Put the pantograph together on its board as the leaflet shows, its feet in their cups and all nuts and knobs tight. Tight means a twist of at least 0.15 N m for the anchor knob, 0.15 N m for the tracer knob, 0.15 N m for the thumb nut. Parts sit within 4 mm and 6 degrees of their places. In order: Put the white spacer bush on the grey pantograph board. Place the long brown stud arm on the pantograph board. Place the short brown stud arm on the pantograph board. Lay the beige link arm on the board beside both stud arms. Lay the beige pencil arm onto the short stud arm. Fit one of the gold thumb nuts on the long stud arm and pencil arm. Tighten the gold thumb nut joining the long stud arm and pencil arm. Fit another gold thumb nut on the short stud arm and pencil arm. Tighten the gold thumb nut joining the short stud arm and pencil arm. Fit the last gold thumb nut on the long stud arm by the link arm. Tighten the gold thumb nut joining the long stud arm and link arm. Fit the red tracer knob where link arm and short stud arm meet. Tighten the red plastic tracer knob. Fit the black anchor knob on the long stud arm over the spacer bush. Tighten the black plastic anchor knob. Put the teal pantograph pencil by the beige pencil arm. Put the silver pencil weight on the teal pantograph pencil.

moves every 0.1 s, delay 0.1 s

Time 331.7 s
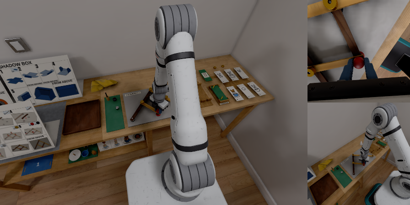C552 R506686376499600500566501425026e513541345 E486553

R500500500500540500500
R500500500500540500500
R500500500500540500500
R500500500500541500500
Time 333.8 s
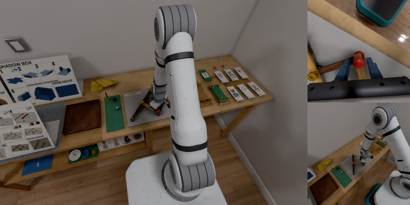C552 R507686377499600501442501418041e513541345 E486553

R500500500500440500500
R500500500500439500500
R500500500500439500500
R500500500500439500500
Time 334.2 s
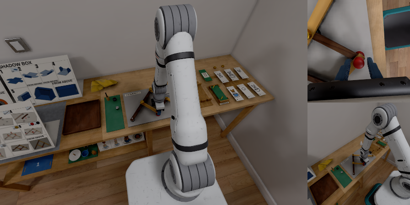C552 R506686377499600500526501404041e513541345 E486553

R500500500500439500500
R500500500500439500500
R500499499500439500500
R500499499500439500500
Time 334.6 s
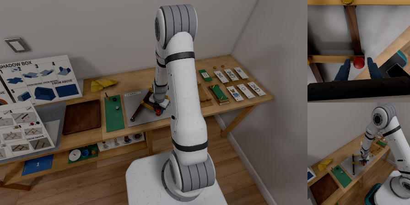C552 R506686376499600500592501461041e514541345 E486553

R501500500500439500500
R501500500500440500500
R500500500500447500500
R499500500500469500500
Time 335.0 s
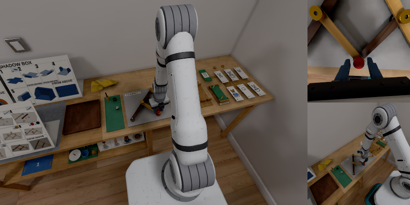C552 R506686375500600499588501547041e514541345 E486553

hold
R500500499500499500500
hold
hold
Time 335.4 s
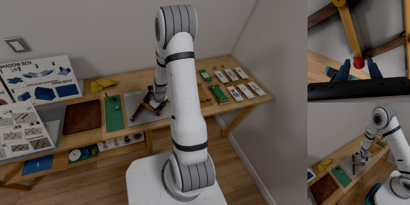C552 R506686375500600499572501569041e514542346 E486553

hold
R500500500500500500494
hold
hold
R500499500500500500494
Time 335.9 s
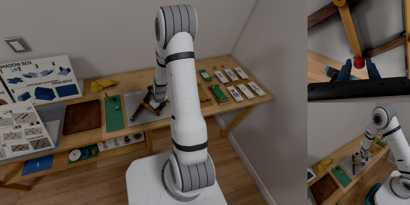C552 R506686375500600499572501569035e514542346 E486553

hold
R500500500500500500494
hold
R500500499500500500494
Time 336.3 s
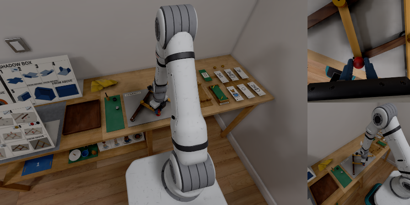C552 R506686375500600499572501569026e514541345 E486553

hold
R500500499500500500494
hold
hold
R500500500
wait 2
R500500500500505500500
R500500500500520500500
R500500500500534500500
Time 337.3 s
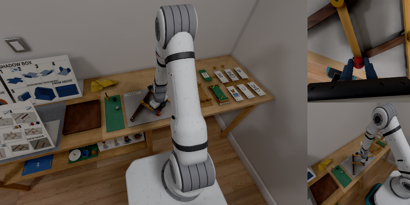C552 R506686375500600499576501565026e514541345 E486553

R500500500500539500500
R500500500500540500500
R500500500500540500500
R500500500499540500500
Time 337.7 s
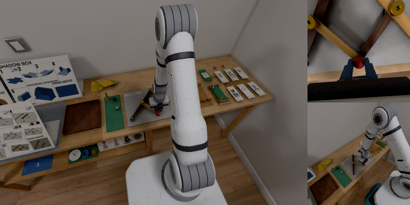C552 R506686375499600499599501513026e514541345 E486553

R500500500499541500500
R500500500500541500500
R500500500500540500500
R500500500500540500500
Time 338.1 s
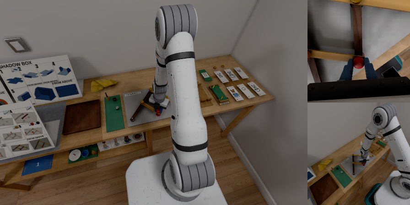C552 R506686376499600499589501455026e514541345 E486553

R500500500500540500500
R500500500500540500500
R500500500500541500500
R500500500500541500500
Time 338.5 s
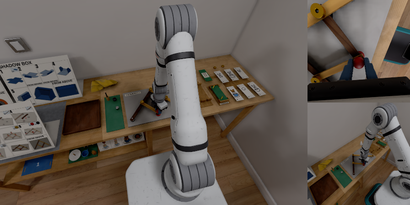C552 R506686376499600500548501413026e513541345 E486553

R500500500500540500500
R500500500500540500500
R500500500500541500500
R500500500500541500500
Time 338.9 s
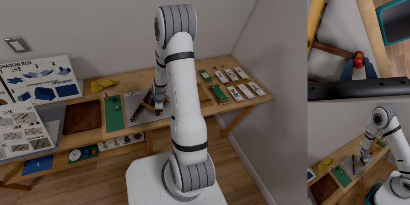C552 R506686377499600501491501400026e513541345 E486553

R500500500500540500500
R500500500500540500500
R500500500500536500500
R500500500500521500500
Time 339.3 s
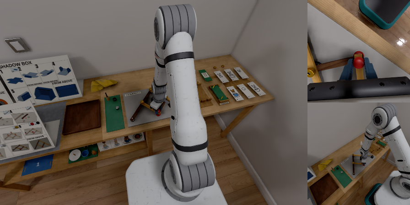C552 R507686377500600501437501422026e513541345 E486553

hold
hold
R500500500500500500515
hold
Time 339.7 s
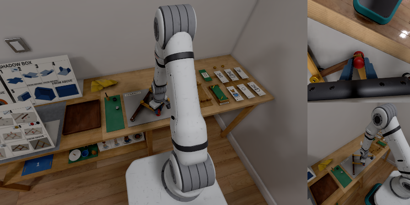C552 R507686377500600501428501430026e513541345 E486553

hold
hold
hold
hold
R500500500500493500500
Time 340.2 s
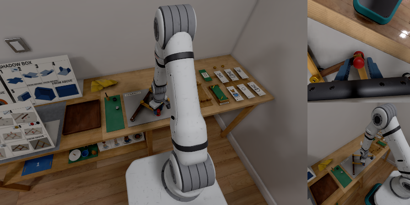C552 R507686377500600501428501430041e513541345 E486553

R500500500500470500500
R500499500500449500500
R500499499500441500500
R500500500500440500500
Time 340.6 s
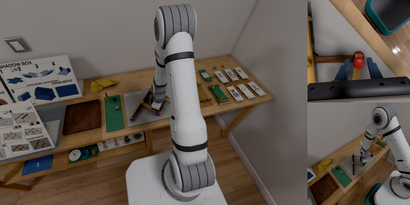C552 R507686377499600501472501404041e513541345 E486553

R500500500500439500500
R500500500500439500500
R500500500500439500500
R500500500500439500500
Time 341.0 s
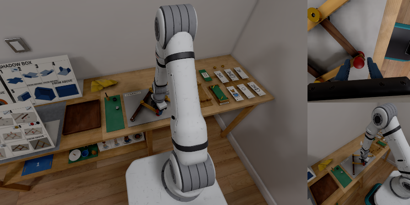C552 R506686376499600500557501418041e513541345 E486553

R500500500500439500500
R501500499500439500500
R501500499500439500500
R500499500500439500500
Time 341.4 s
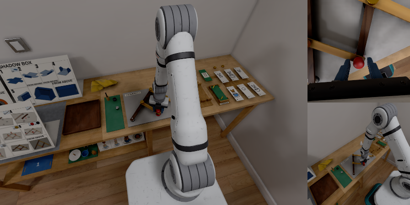C552 R506686375499600499600501494041e514541345 E486553

R500499500500440500500
R500500500500447500500
R500500499500469500500
hold
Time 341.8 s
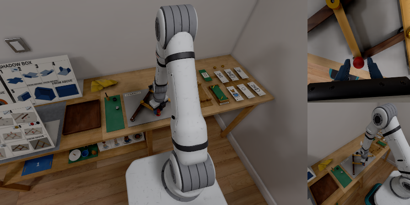C552 R506686375500600499574501567041e514542346 E486553

R500500499500499500500
R500500500
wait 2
R500500500500500500494
hold
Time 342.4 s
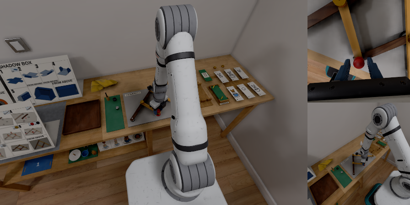C552 R506686375500600498572501570041e514542346 E486553

hold
R500500500500500500494
hold
R500499500500500500494
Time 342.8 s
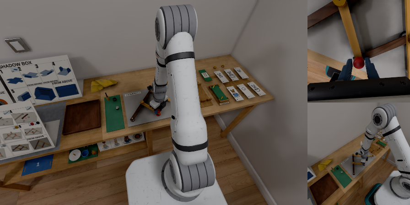C552 R506686375500600498572501570029e514542346 E486553

hold
R500499499500500500494
hold
R500500499500500500494
hold
hold
R500499500
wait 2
R500500500500505500500
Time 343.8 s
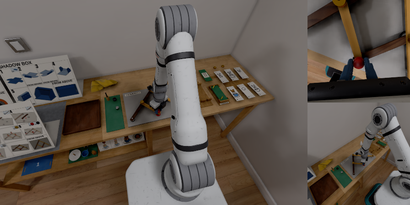C552 R506686375500600498572501570026e514542346 E486553

R500500500500520500500
R500500500500534500500
R500499500500537500500
R500499500500528500500
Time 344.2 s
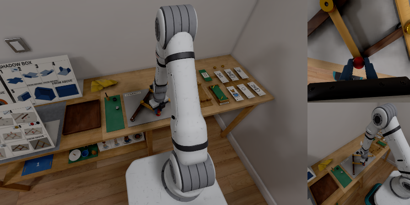C552 R506686375500600499587501549027e514542346 E486553

R500500500500518500500
R500500500500514500500
R500500500500514501500
R500500500500522501500
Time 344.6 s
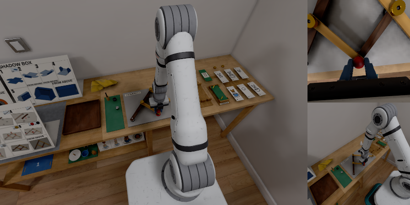C552 R506686375500600499598500519026e513541345 E486553

R500500500500496500500
hold
hold
hold
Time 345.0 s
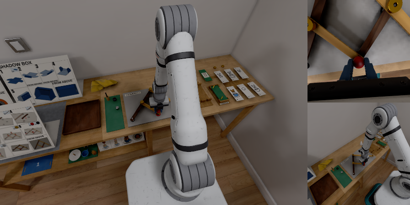C552 R506687375500600499599501517026e514541345 E486553

hold
R500500500500500500515
hold
hold
hold
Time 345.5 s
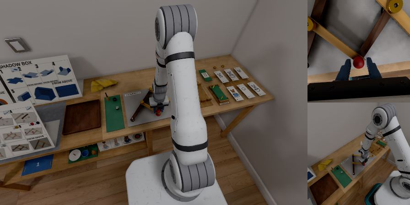C552 R506687375500600499599501517041e514542346 E486553

hold
hold
R500500500500493500500
R500500500500472500500
R499499499500453500500
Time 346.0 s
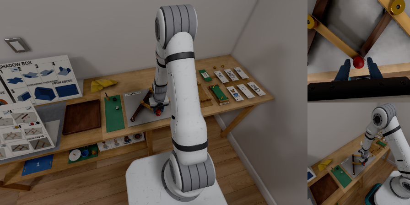C552 R506687375500600499597501526041e514542346 E486553

R499499499500445500500
R499500499500444500500
R500500499500450500500
R500500500500471500500
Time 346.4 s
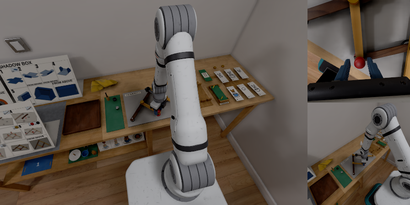C552 R506687374500600499550501587041e513542346 E486553

R500500500500490500500
hold
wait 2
R500499500500500500494
hold
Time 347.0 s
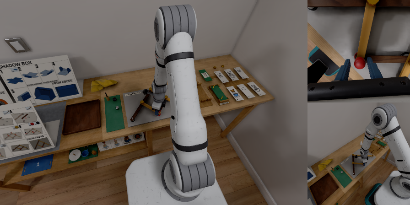C552 R507687374501600499534501594041e513542346 E486553

hold
R500500500500501500494
hold
R500500499500500500494
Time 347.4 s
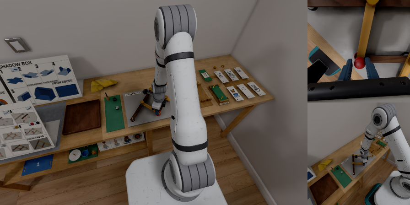C552 R507686374501600499535501594030e513542345 E486553

hold
R499500498500500500494
R500500499
hold
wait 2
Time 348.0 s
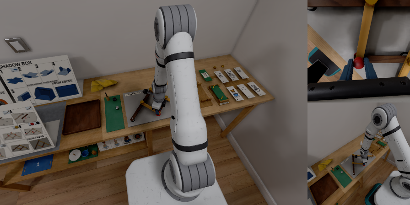C552 R507686375501600499535500594026e513542346 E486553

hold
hold
R500500500
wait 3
R500500500500501500500
R500500500500505500500
R500500500500510500500
R500500500500511500500
R500500500500508500500
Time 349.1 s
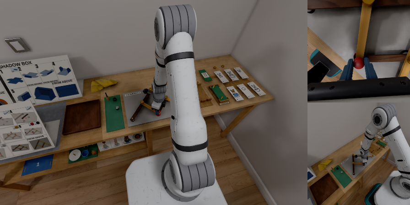C552 R507686375501600499541500591026e513542346 E486553

R500500500500497500500
hold
hold
hold
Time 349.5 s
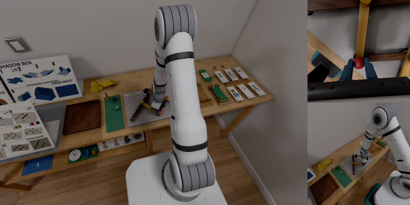C552 R507686375501600499542500591026e513542346 E486553

hold
R500500500500500500515
hold
hold
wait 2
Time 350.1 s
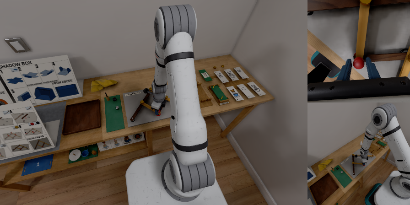C552 R507687375501600499542500591039e513542346 E486553

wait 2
R500496500
R500491500
R500484499
R499479500
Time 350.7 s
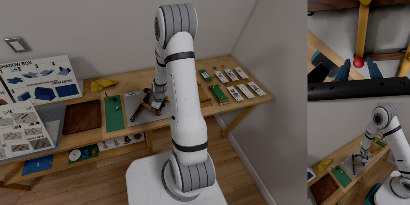C552 R507685375501600499542500591041e513540344 E486553

R492475503
R483475507
R473483510500498500500
R466493513500497500500
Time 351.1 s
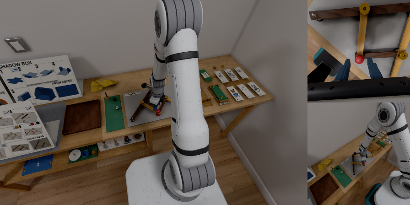C552 R503675376501600500542500591041e513534337 E486553

R464498514500497500500
R464499514500496500500
R464500514500496500500
R463501515500496501500
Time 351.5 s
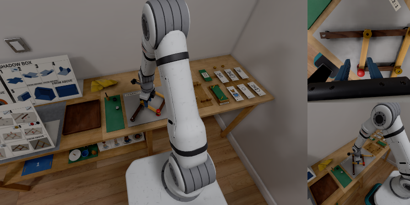C552 R488673382501600500537500593041e505536337 E486553

R464501515500496501500
R464500514500496500500
R464500514500496500500
R464500514500497501500
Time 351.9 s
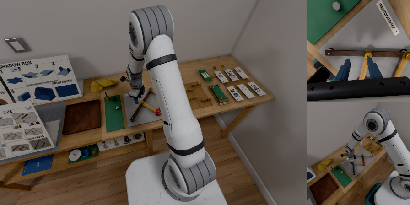C552 R473673388501600499532500595041e497541339 E486553

R464501514500497501500
R464500514501496500500
R463500514501496500500
R463500514500496501500
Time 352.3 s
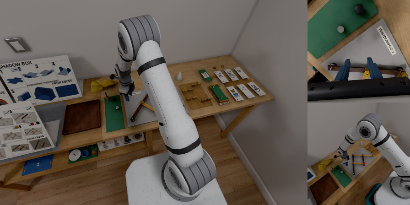C552 R457673394501600500527500596041e489547341 E486553

R464500515500496501500
R465500515500496500500
R464500514500497500500
R465503513501497500500
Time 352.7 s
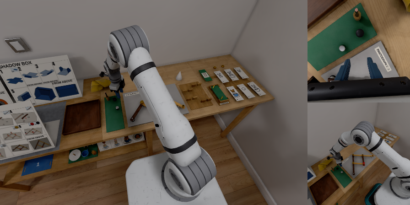C552 R442673400501600500521500598041e481555344 E486553

R472513511
R481523507
R490526504500500501500
R496523502
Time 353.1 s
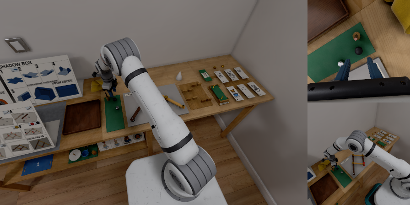C552 R430679405501600500518500598041e474566346 E486553

R499516500
R500510499
hold
hold
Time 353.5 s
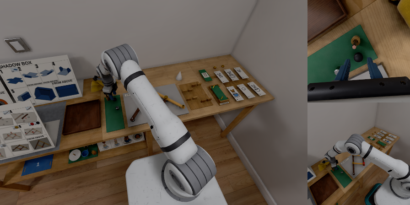C552 R429686405501600500518500598041e472571348 E486553

hold
hold
R501502500
R501503500
R501506500
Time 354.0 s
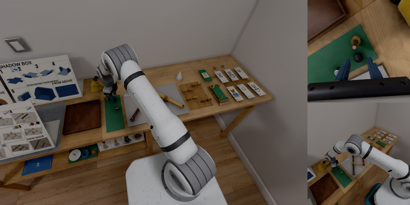C552 R429687405501600500518500598041e472571348 E486553

R500508500
R500511499
R500512499
R500511500
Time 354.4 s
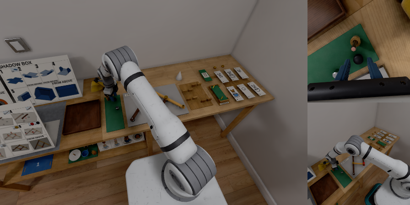C552 R429690405501600500518500598041e472573349 E486553

R500509500
R500506500
R500503500
R500501500
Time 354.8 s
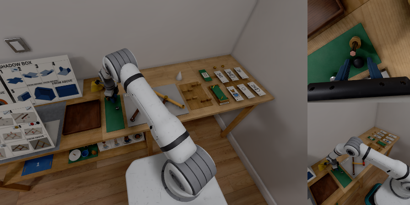C552 R429694405501600500518500598041e471576350 E486553

hold
hold
R500500499500500500494
hold
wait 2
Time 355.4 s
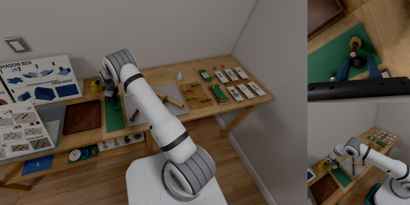C552 R429695405501600500518500598039e471576350 E486553

R500499500500500500494
hold
R500500500500500500494
hold
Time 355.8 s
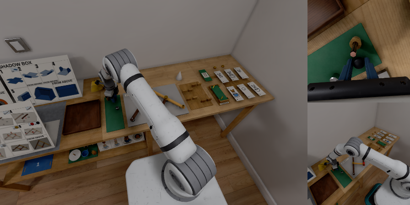C552 R429695405501600500518500598029e471576350 E486553

R501500500500500500494
hold
hold
R500500500
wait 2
R500496500
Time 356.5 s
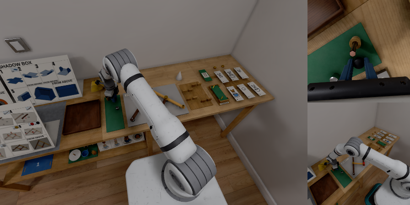C552 R429695405501600500518500598026e471576350 E486553

R500492500
R499485500
R499478500
R500470500
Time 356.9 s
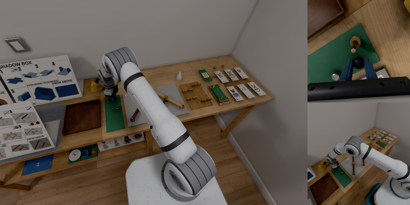C552 R429690405501600500518500598026e472574349 E486553

R502466498
R505466493
R510470487
R516480480500502500500
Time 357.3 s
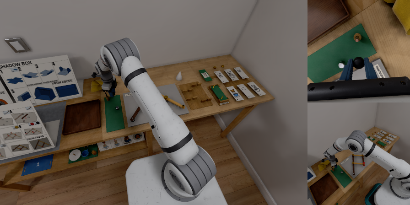C552 R430677403500600501518499598026e474564346 E486553

R522491474500504500500
R524497471499505499500
R524499472499506499500
R524499473500506500500
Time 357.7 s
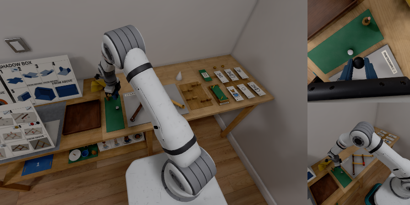C552 R439673392501600500524500597026e479552340 E486553

R524499472500505500500
R524498472499505500500
R525499472499505500500
R525499472500505500500
